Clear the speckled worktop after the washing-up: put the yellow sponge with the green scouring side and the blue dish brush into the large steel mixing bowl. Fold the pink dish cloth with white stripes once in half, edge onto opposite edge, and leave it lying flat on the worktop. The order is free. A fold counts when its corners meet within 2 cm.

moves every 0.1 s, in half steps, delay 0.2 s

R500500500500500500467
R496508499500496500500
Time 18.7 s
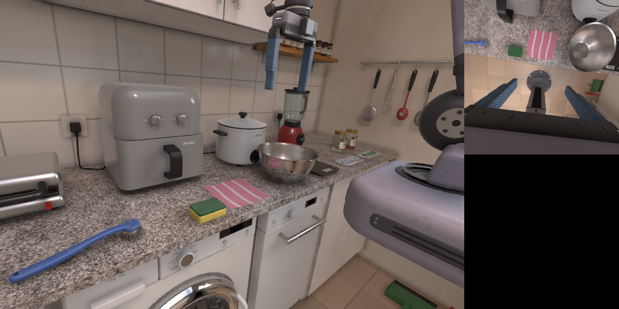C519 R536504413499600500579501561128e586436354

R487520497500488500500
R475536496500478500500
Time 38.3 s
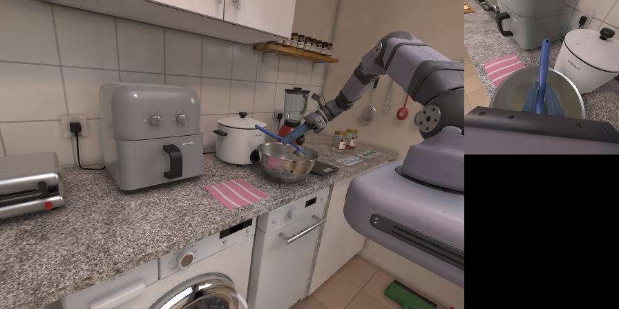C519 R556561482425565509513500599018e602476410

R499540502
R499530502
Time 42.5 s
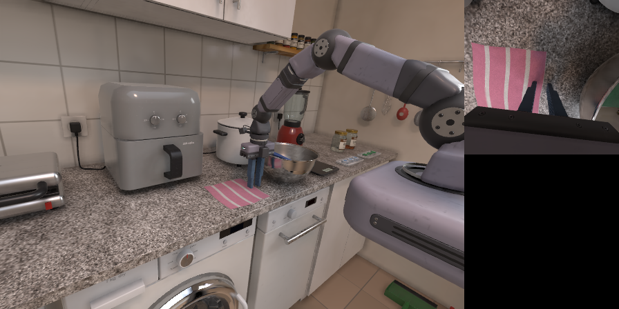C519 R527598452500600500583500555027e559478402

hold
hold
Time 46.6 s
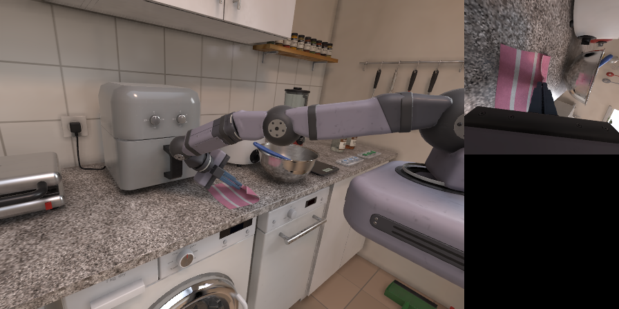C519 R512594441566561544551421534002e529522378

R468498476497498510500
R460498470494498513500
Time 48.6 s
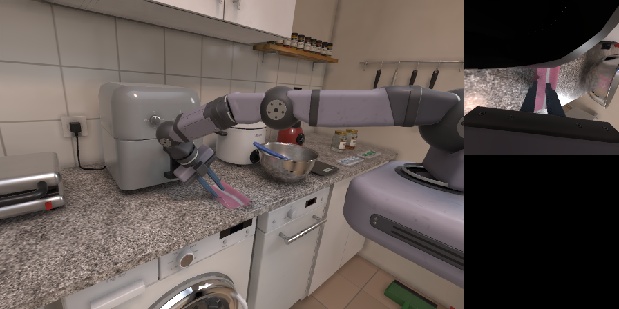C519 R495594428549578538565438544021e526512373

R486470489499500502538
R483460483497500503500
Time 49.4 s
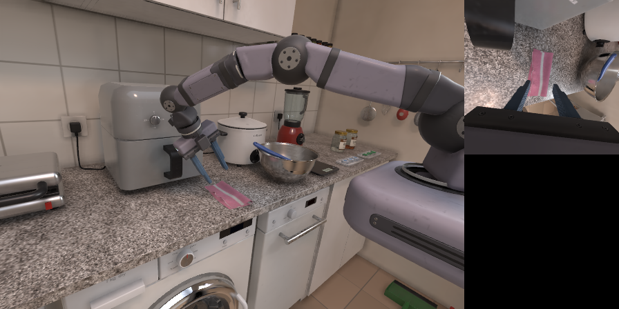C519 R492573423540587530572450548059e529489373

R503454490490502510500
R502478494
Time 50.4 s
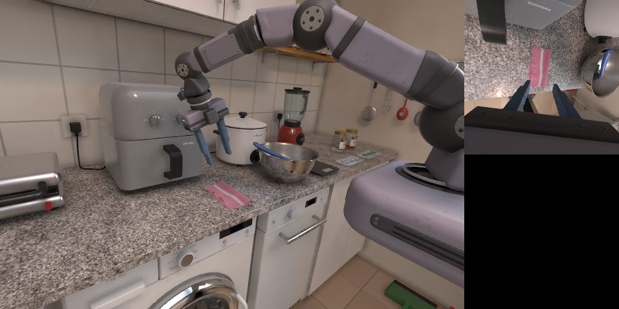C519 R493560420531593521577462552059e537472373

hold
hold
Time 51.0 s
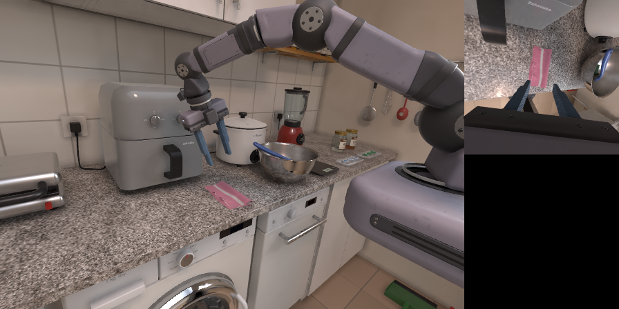C519 R493560420531593521577462552059e536472373

hold
hold
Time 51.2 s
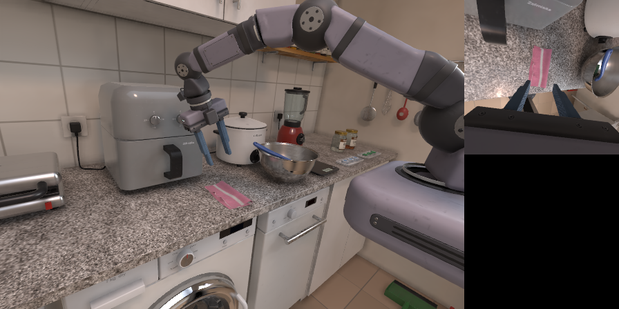C519 R493560420531593521577462552059e536472373

done
